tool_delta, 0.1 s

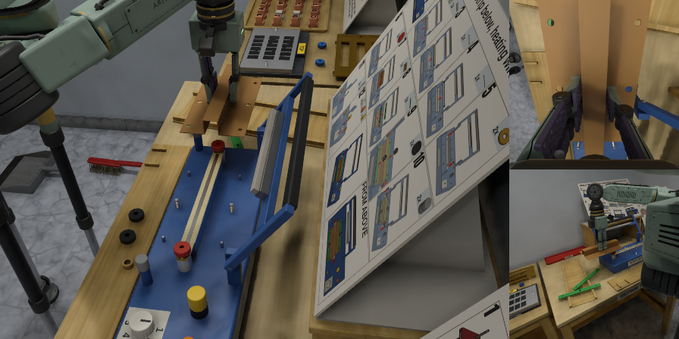R -77 493 818, 0 100 0, 98 0 -17, 26. Base. Camera 660, -2 64 77, 100 4 0

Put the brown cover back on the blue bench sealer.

R467500499500499499494 B500500500
